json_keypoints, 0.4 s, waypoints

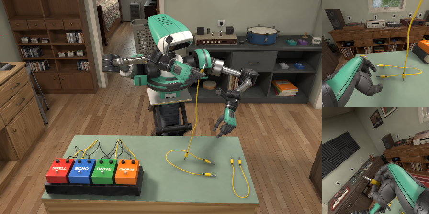R 580 32 512, -11 92 -37, 99 12 0, 3, tips 17 33 107, 20 57 108, 6 45 62, -10 43 56, -22 42 51. L 548 134 156, 0 -57 -82, -100 3 -2, 26, tips 14 -19 124, 15 -75 125, 7 -44 74, -10 -40 66, -21 -39 60. Base. Camera 1567 -319 992, -84 14 -53, 18 98 -3
{"right": {"points": [593.4, -78.1, 557.1, 569.0, 31.1, 512.3, 591.5, 33.8, 512.3], "thumb": [17.2, 33.4, 106.6], "index": [19.6, 56.7, 108.1], "middle": [6.5, 45.2, 62.2], "ring": [-10.1, 42.5, 56.0], "little": [-21.9, 41.6, 50.5]}, "left": {"points": [547.1, 201.8, 255.3, 524.8, 134.5, 155.7, 570.5, 133.3, 156.9], "thumb": [14.5, -18.7, 124.1], "index": [15.0, -75.2, 125.3], "middle": [6.6, -43.8, 74.2], "ring": [-10.2, -40.0, 66.2], "little": [-21.2, -38.8, 59.6]}, "base": [0.0, 0.0, 0.000]}

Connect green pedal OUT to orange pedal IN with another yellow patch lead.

{"right": {"points": [580.2, -84.4, 610.4, 569.1, 31.4, 579.2, 589.1, 31.6, 579.2], "thumb": [19.2, 39.4, 102.6], "index": [19.7, 47.8, 103.1], "ring": [-10.5, 42.0, 56.7], "little": [-21.5, 41.7, 50.4]}, "left": {"points": [575.5, 187.6, 189.5, 550.5, 98.9, 108.5, 601.7, 99.1, 108.7], "thumb": [15.4, -14.7, 124.1], "index": [15.0, -79.2, 125.3], "middle": [5.8, -43.2, 73.8], "ring": [-10.3, -39.9, 66.1], "little": [-20.9, -38.8, 59.7]}}
